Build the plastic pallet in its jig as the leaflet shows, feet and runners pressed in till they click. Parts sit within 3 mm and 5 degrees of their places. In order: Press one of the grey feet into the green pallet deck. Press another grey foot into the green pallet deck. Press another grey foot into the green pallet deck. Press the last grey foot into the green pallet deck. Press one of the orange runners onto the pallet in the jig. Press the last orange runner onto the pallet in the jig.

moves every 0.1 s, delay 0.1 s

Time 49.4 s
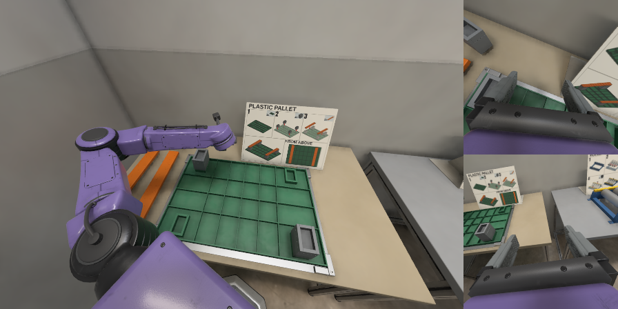C545 R631592214517539591599494484094e576507196 L483620389491571570599500513091e408573326 E534546

L455500527500475500500
L455499526500475500497
L454499525501475501500
L454499524501475501500
L453500522500476501500
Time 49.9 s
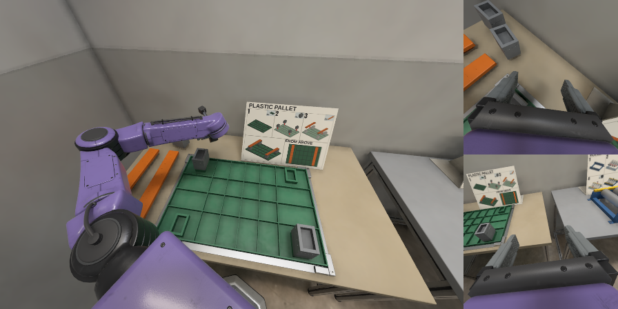C545 R631592214517539591599494484094e576507196 L466620399469571564590500544088e408573326 E534546

L453500521500476500500
L453500520500476500500
L453500519500475500497
L453500518500475501500
L454501518500476501500
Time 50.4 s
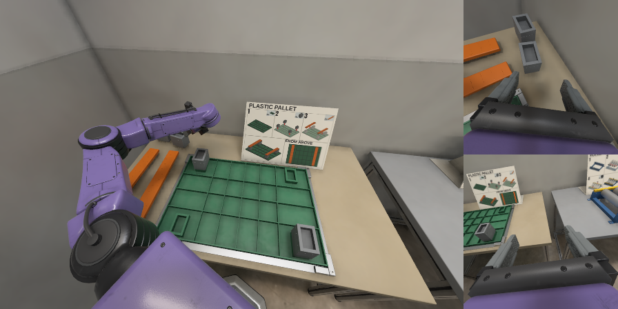C545 R631592214517539591599494484094e576507196 L447620408449571549569500572085e410573327 E534546

L456504518501477501500
L459508518501478500500
L467513516500482500500
L477516514500486500503
L487514510500492500500
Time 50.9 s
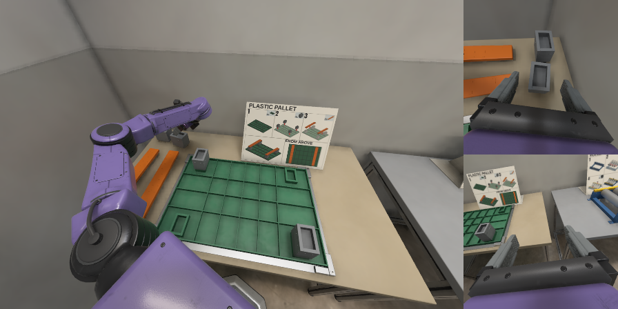C545 R631592214517539591599494484094e576507196 L430623415436571530543500590085e415573331 E534546

L493509506
L497504503501498500496
hold
hold
hold
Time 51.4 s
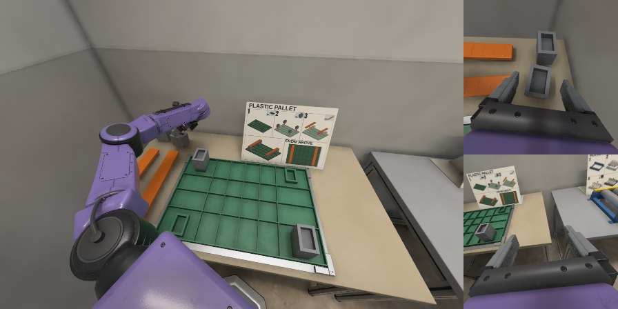C545 R631592214517539591599494484094e576507196 L427626417434571527537500593084e419574332 E534546

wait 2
L496507501
L493516502500501500500
L488526504
L486532505
L485534506500501500500
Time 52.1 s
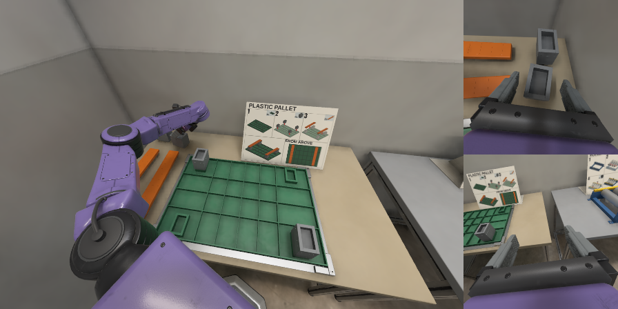C545 R631592214517539591599494484094e576507196 L425630418434570527538500593084e419576332 E534546

L485533505e502516501
L488527504500502500500
L491520503
L495511502
hold
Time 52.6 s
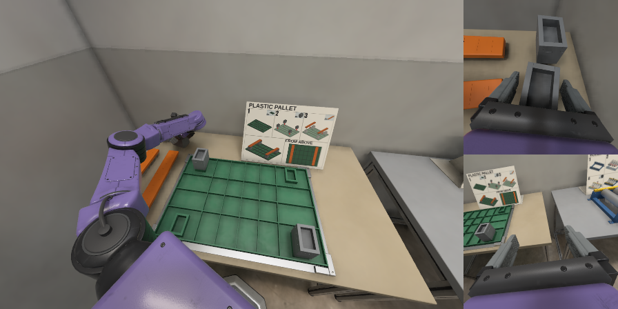C545 R631591214517539591599494484094e576507196 L420643420435570528539500592084e419581332 E534546

hold
hold
L500500499500500500460
L500500500500500500460
L499500500500500500460
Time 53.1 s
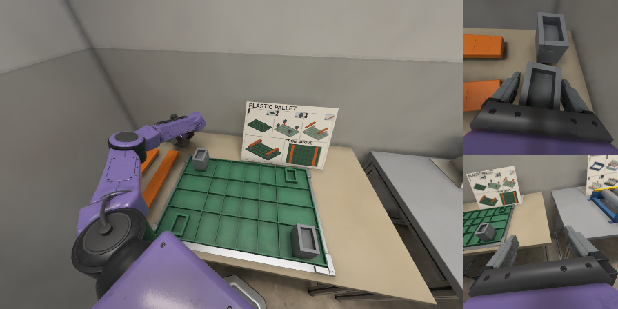C545 R631591214517539591599494484094e576507196 L419644420435570528540500592064e419581332 E534546

L500500500500500500490
L500500500500500500490
L500500500500500500490
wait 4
L500490500
L500479500
L500463500
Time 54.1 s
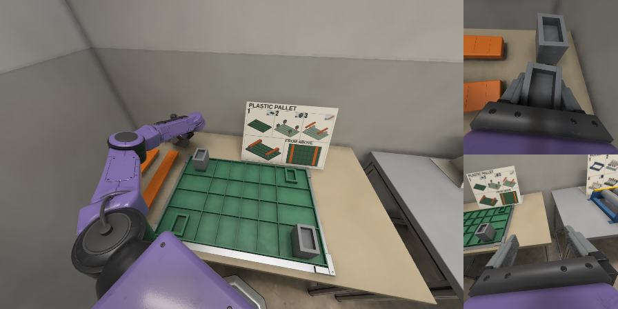C545 R631591214517539591599494484094e576507196 L419643420435570528540500592060e419581332 E534546

L500453500
L500449499
L500452499
L500462500
L500473500
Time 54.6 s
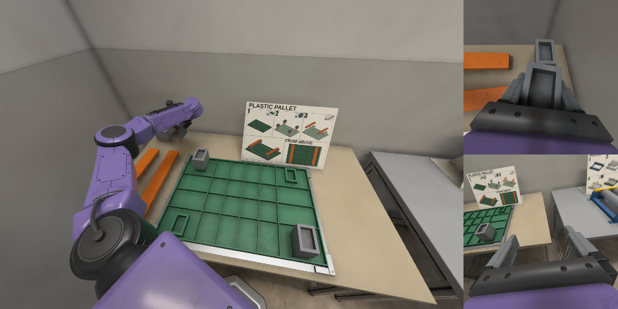C545 R631591214517539591599494484094e576507196 L419624420435571528540500592060e416575331 E534546

L500485500
L500493500
hold
hold
hold
L511499496500503500500
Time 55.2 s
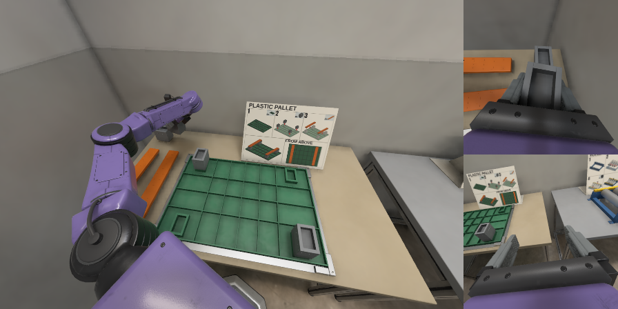C545 R631591214517539591599494484094e576507196 L419619420435570528540500592060e416573331 E534546

L523499492500506500500
L540499486500510500500
L552499481500513500500
L561500478500515500500
L565500476500516500500e503501502
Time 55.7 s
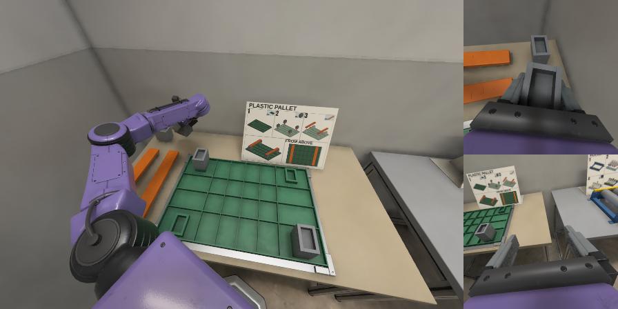C545 R631591214517539591599494484094e576507196 L432619415438570536550500586060e415572330 E534546

L566500476499517500500
L567500476499517500500
L568500476499517500500
L568500475500517499500
L568500475500517499500
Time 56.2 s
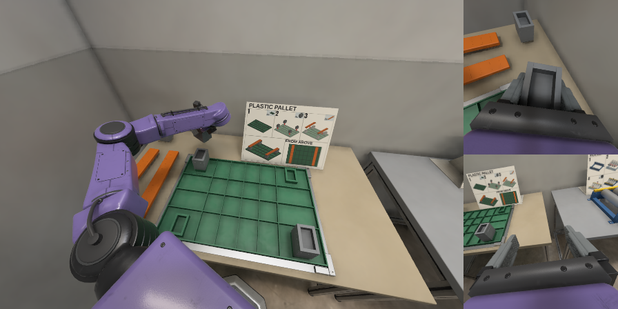C545 R631592214517539591599494484094e576507196 L462619404450570550571500570060e419572332 E534546

L567500475500517500500
L567499476500517500500
L568500476500517500500
L568500475500517500500e531500509
L568500475499517500500e535503509
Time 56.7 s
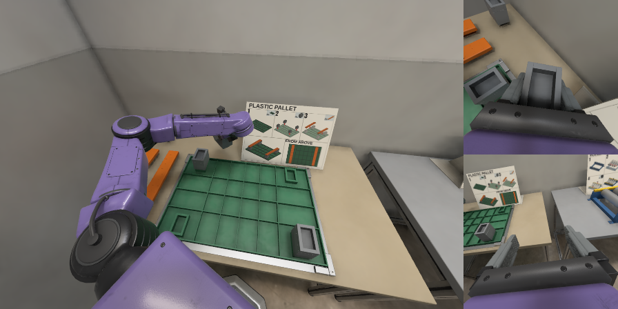C545 R631592214517539590599494484094e576507196 L490619394463570561586500551060e431570336 E534546

L568500474499518500500e534501507
L568499475500518499500e536501506
L568500474500518499500
L568499474500517499500
L568500474500517500500
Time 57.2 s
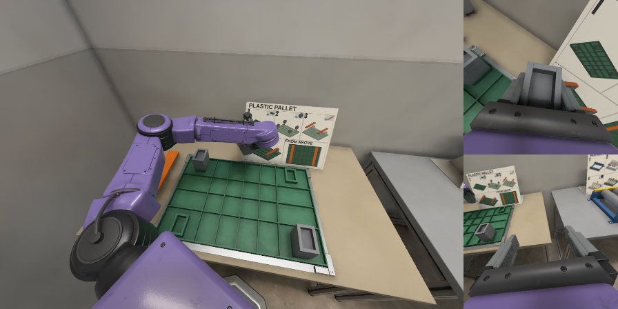C545 R631592214517539591599494484094e576507196 L516619385478570568595500530060e443571339 E534546

L568500474500517500500
L568500474500517500500
L568499474500517499500
L568500474500518499500
L567501474500518499500
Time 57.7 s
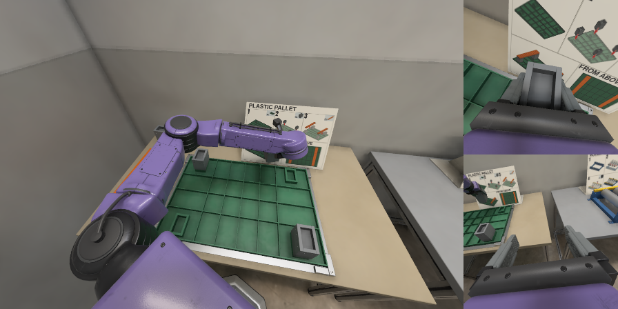C545 R631592214517539590599494484094e576507196 L544619374495571571600501507060e462571338 E534546

L564505475500517499500
L557510477500515500500e537515488
L542517483500511500500
L526521490500507500500
L512517496
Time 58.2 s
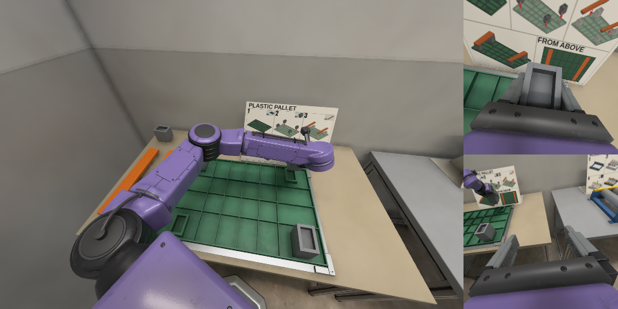C545 R631592214517539591599495484094e575507196 L568623364510571570599501486060e478575333 E534546

L504512499
hold
hold
hold
L499500500
hold
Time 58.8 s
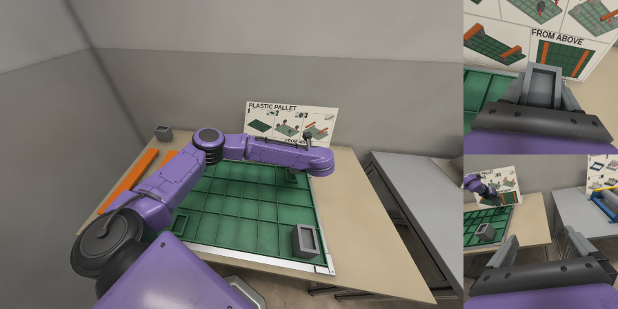C545 R631591214517539591599494484094e575507196 L570627363511571570599500484060e481578332 E534546

hold
L499505501500500499500
L499510501
L499518501
L499522500
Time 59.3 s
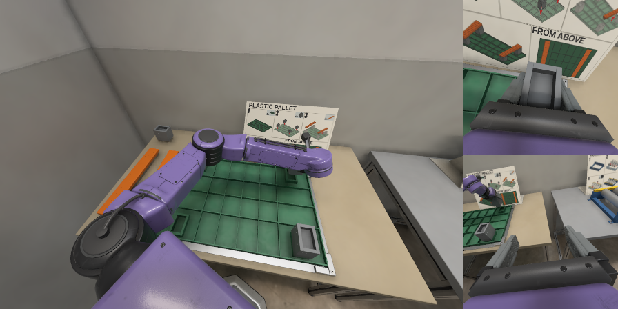C545 R631591214517539591599494484094e576507196 L570629364512571570599500484060e480579332 E534546

L500523500
L500519499
L500515500
L500513499
L500509500
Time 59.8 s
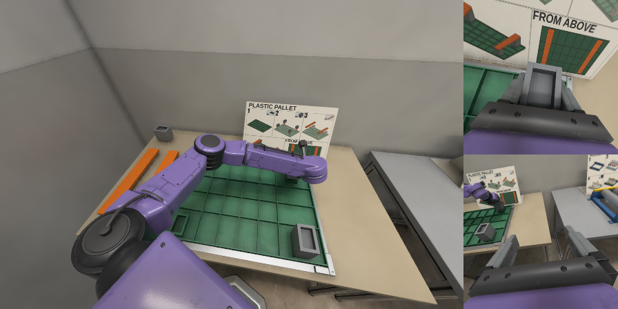C545 R631591214517539591599494484094e575507196 L569637364512571570599500484060e480584332 E534546

hold
hold
hold
L500503500
L500506500
L500509500
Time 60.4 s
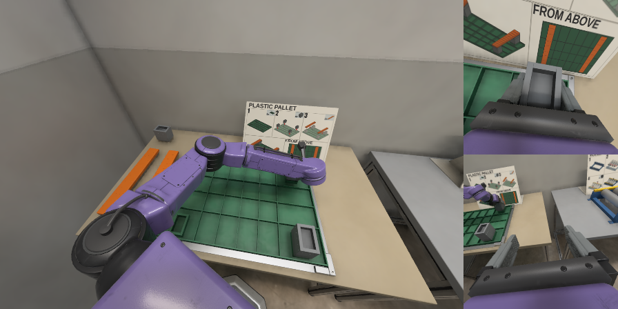C545 R631591214517539591599494484094e576507196 L570639364512571570599500484060e481585331 E534546

L500508500
L500506500
L500504500
L500501501
L500498500
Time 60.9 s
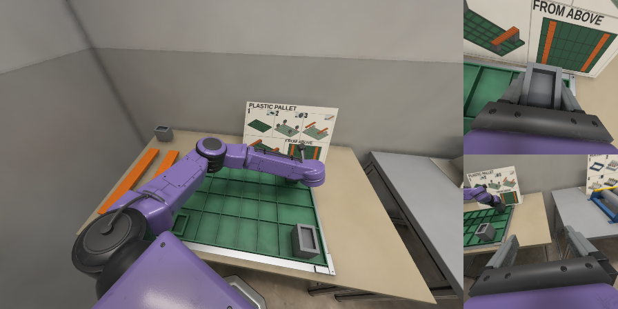C545 R631591214517539591599494484094e576507196 L570641364512570570599500484060e482586331 E534546

L500497501
hold
L500496501
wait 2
L500496500500500500524
hold
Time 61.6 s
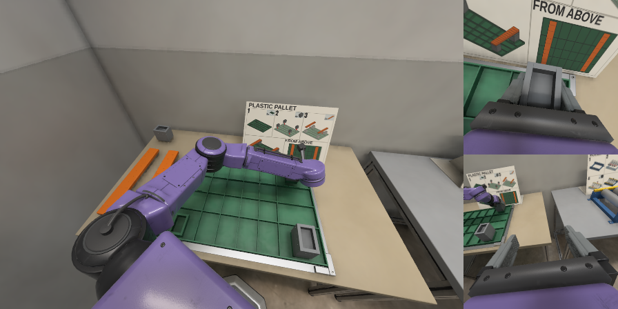C545 R631591214517539591599494484094e575507196 L570640364512570570599500484065e481586331 E534546

L500497500
hold
hold
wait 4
L499488498
L498475497
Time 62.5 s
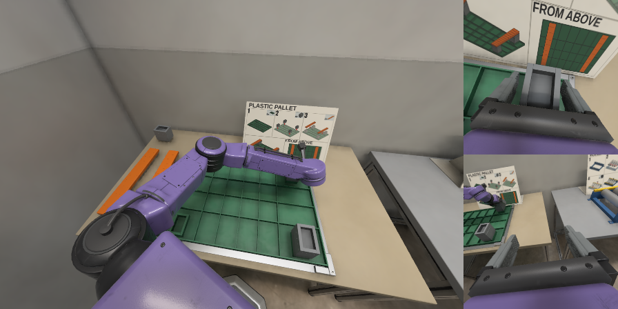C545 R631591214517539591599494484094e576507196 L570640364512570570599500484084e481585331 E534546

L494457497
L486448499
L470453507500501500500
L454465515500501500504
L440481523e438492517
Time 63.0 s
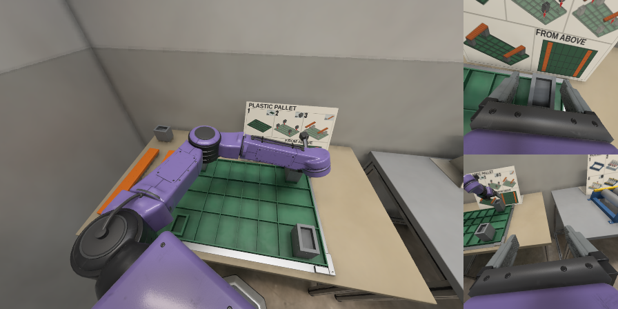C545 R631591214517539591599495484094e575507196 L564623364512570570599500483085e472575336 E534546

L434491526
L431497526
L431500526500500500500
L431500526
L432500526
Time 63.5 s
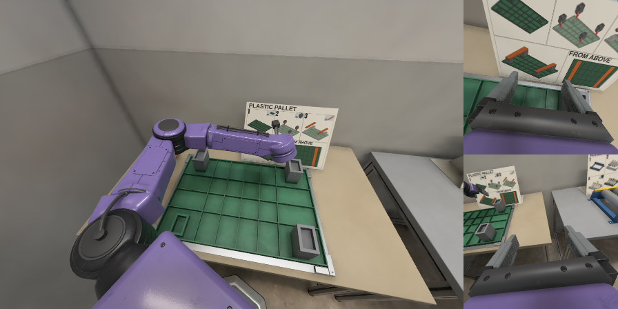C545 R631592214517539591599494484094e576507196 L540620373513570570598499482088e449575339 E534546

L432500526500501501500
L432501526
L431500526
L432500526
L432500526500500500500
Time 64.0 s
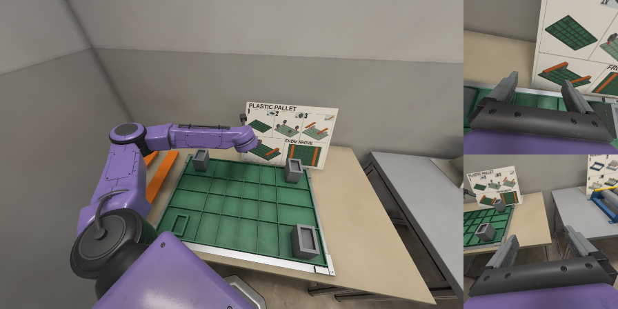C545 R631592214517539591599494484094e576507196 L509620385514570570598500481088e417575331 E534546

L432500525500501500504
L432500525
L432500525
L432500526
L432500526
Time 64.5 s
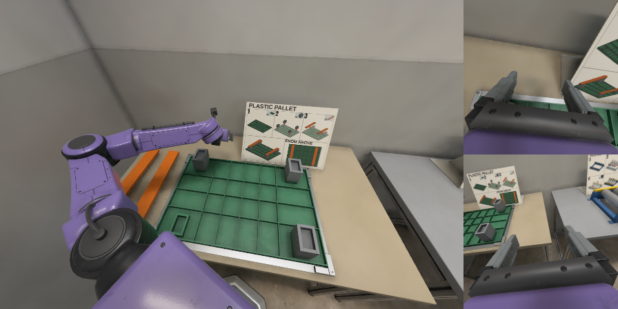C545 R631592214517539591599494484094e576507196 L484620395515570570598500480092e400576320 E534546

L432500526500501500500
L432500525
L432500525e481499474
L432499525e485498478
L432499526500501500500e488498482
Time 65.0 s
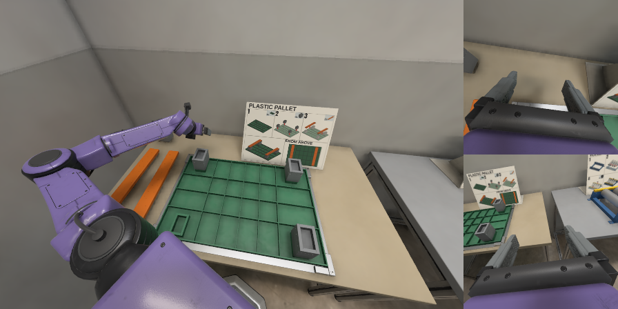C545 R631592214517539591599494484094e576507196 L456620405515570569598500479092e389576307 E534546

L432500526e491499486
L432500526e494500491
L432500525e496500495
L433500525e500501500
L433501525500501501500e502501504
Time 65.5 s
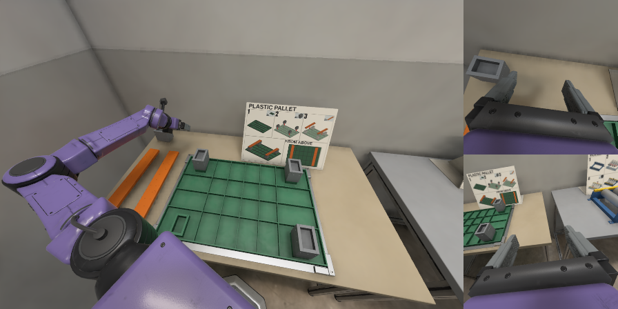C545 R631592214517539591599494484094e577507196 L428621417516571569597499478092e386576302 E534546

L435503524e505501509
L439507523
L451512518
L465516513
L480514507
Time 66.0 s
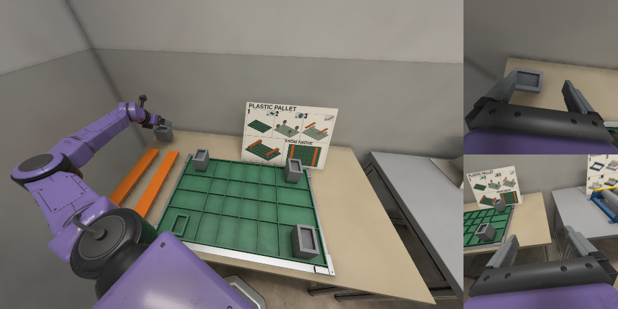C545 R631592214517539591599494484094e576507196 L402622426517571568597500477092e388576305 E534546

L490510504
hold
hold
hold
L501508503
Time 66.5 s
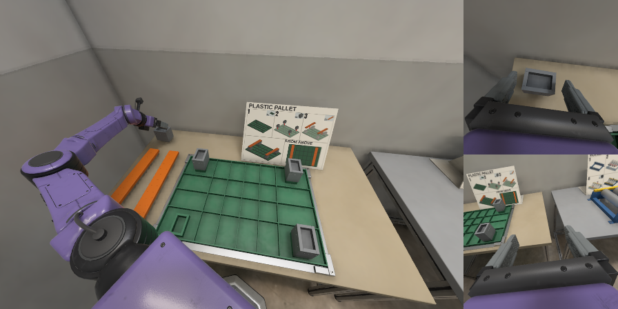C545 R631592214517539591599494484094e576507196 L396626428516571569597500477092e389577307 E534546

L501516507
L502526512
L502532515
L502534516500499500500
L502533515
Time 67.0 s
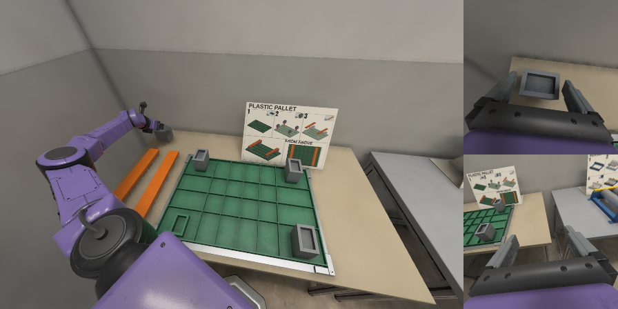C545 R631592214517539591599494484094e576507196 L397635432517571569597500477092e393577312 E534546

L502527512
L501520508
L500511505
L500505502
hold
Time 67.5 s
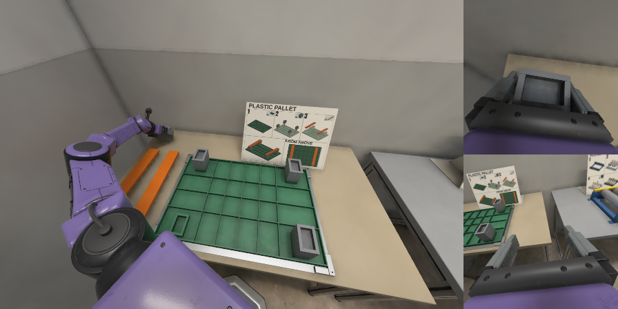C545 R631592214517539591599494484094e576507196 L397644436516571569597500477092e400579319 E534546

hold
L500500500500500500460
L500500500501500500460
L500500500500500500460
L500500500500500500490
L500500500500500500490
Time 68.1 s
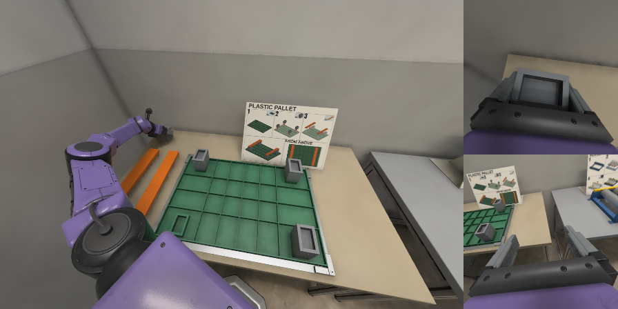C545 R631592214517539591599494484094e576507196 L397644437516571569597500477084e400580320 E534546

L500500500500500500490
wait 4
L500488500
L500475500
L500456500
L501443499
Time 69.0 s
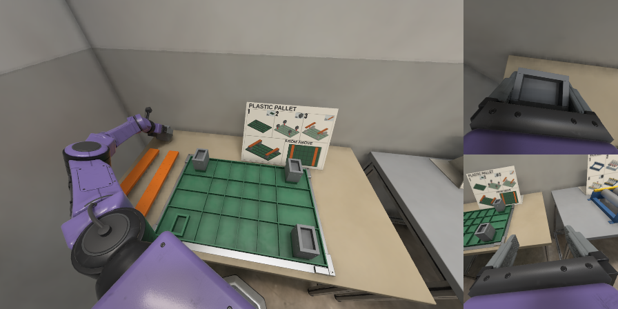C545 R631592214517539590599494484094e576507195 L397640437516571569597500477084e398578318 E534546

L500437499
L500439499
L500451500
L500465500
L500480501
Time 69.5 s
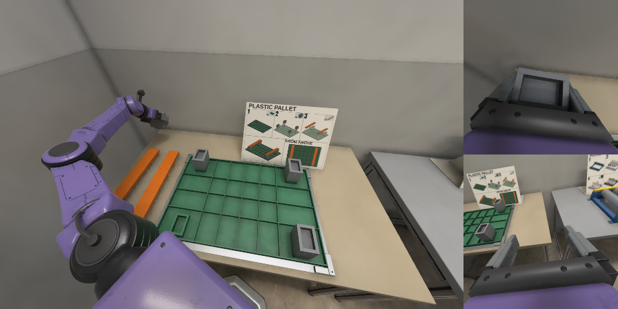C545 R631592214517539591599494484094e576507196 L397618436516571569597500477084e395576315 E534546

hold
hold
hold
hold
B496500500
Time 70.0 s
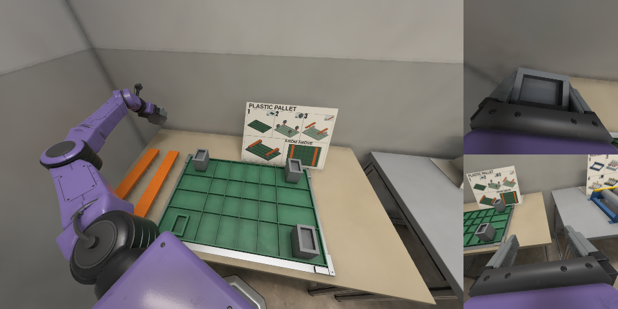C545 R631592214517539591599494484094e576507196 L397614437516571569597500478084e395575315 E534546

B486500500
B471500500
L498497496 B456500500
B445500500
B439500500
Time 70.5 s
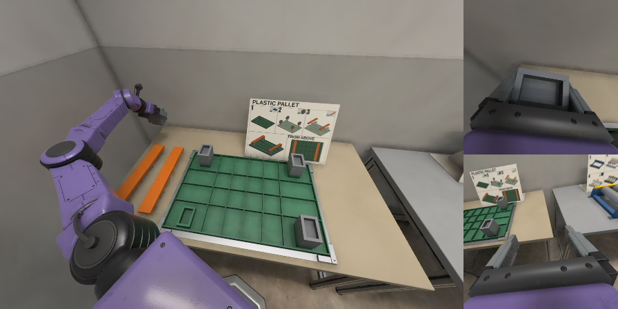C545 R630592214517539590599495484094e577507197 L397614436515571569597501478084e396575316 E534546

B438500500
B441500500
B449500500
B462500500
B478500500
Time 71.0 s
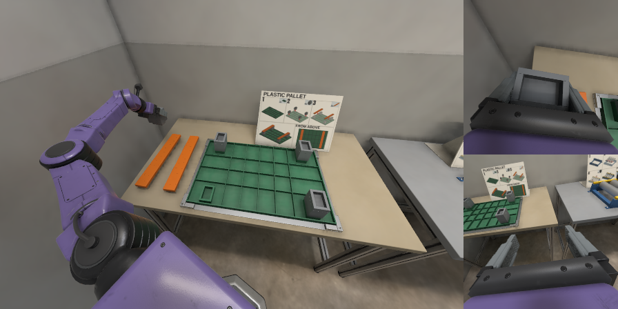C545 R631592214517539591599494484094e578507198 L398613437516570569597500477084e397575317 E534546

hold
hold
hold
hold
hold
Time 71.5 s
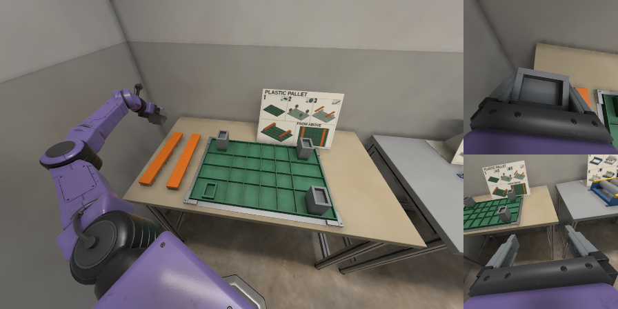C545 R631592214517539590599495484094e576507195 L397614436516571569597500477084e395575314 E534546

L507499489500504500500
L517501482500508500500
L530504469500515500500
L538504459500519500500
L543504450500523499500
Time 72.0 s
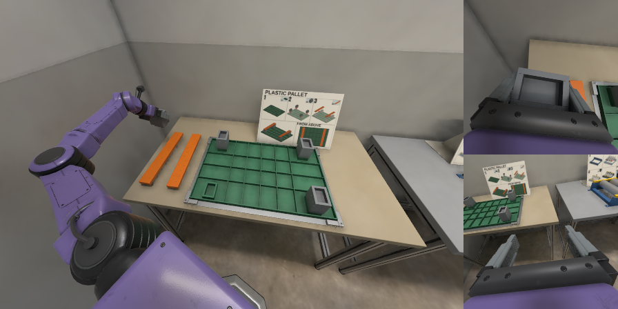C545 R631592214517539590599494484094e576507195 L403614430522571567595501468084e391576310 E534546

L546504446500524499500
L548505445499525499500
L549506445499525500500
L549506445499525500500e489506474
L548506444499526500500e490503474
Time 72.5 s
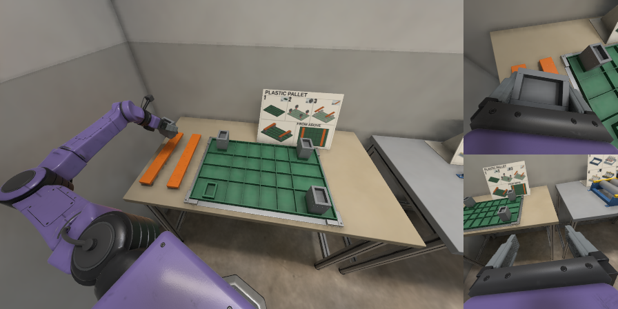C545 R631592214517539590599494484094e576507196 L422616409543571556579501439084e383581296 E534546

L548505443499526499500
L548505443500526499500
L548505444500525499500
L547506444499525499500
L546505443499525499500
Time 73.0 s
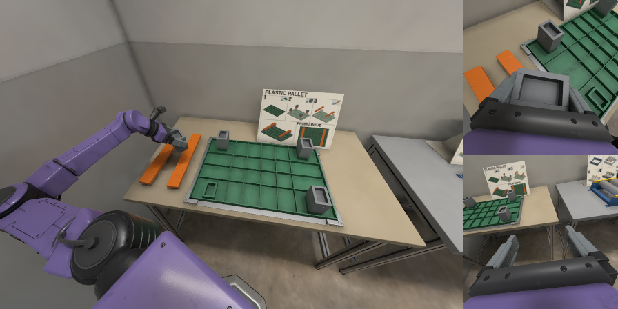C545 R631592214517539591599494484094e576507196 L442618386560570538553501415084e380583287 E534546

L546505443499525500500
L546505442500525500500e499501493
L546506442499526500500e499498497
L545506443499526499500e500496501
L545506443499525499500
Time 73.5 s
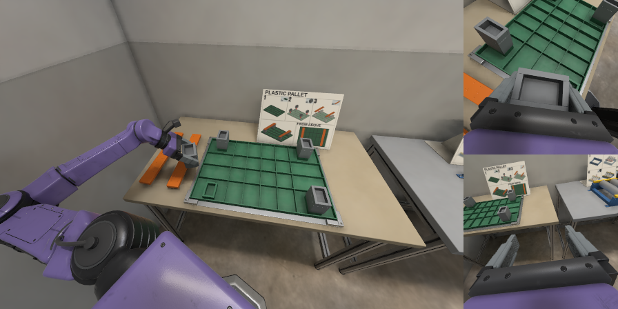C545 R631592214517539591599494484094e576507196 L462621360570571512516501401084e379584282 E534546

L543506445499524500500
L540508448500522500500
L532509458500518500500
L523511469500514500500
L512510483
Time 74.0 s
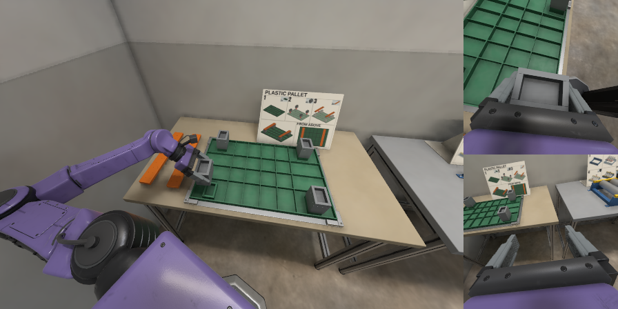C545 R631592214517539591599494484094e576507196 L477624341570571492489500401084e379583285 E534546

L505508492
hold
hold
hold
L501505500
L502511500499500500500
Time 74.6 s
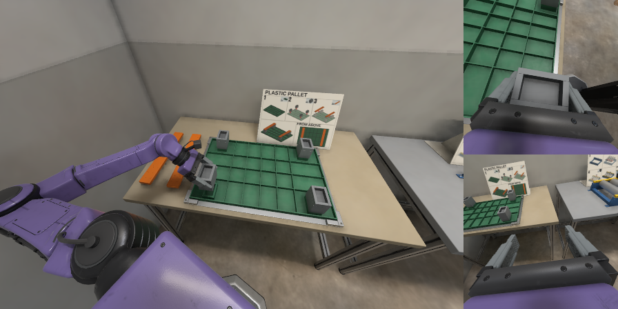C545 R631592214517539591599494484094e576507196 L479627338570571489484500401084e380583286 E534546

L501519500
L501522500
L500522500
L500519500
L499516500
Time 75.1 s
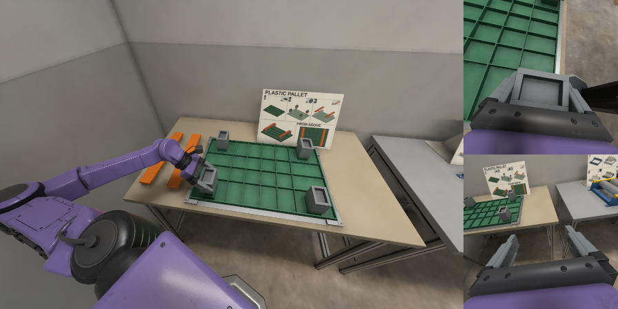C545 R631592214517539591599494484094e576507196 L479634338570571488484499401084e380583288 E534546

L500513500
L500508500
L500504500
L500502499
hold
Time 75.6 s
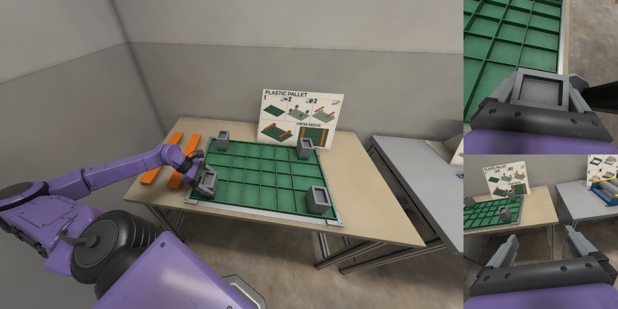C545 R631592214517539591599494484094e576507196 L479639338570571489484500401084e381583288 E534546

hold
L500503499
L499507498
L499509498
L499509498
hold
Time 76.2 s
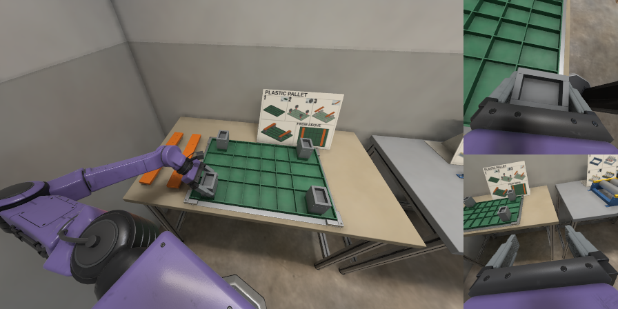C545 R631592214517539591599494484094e576507196 L479641338570571489484500401084e381583288 E534546

hold
L500500498
L500497498
L500496498
L500495498
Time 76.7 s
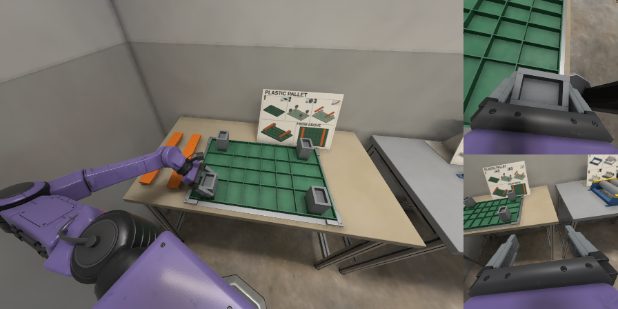C545 R631592214517539591599494484094e576507196 L479641338570571489484500401084e380583288 E534546

hold
hold
hold
hold
L499497500500501500514
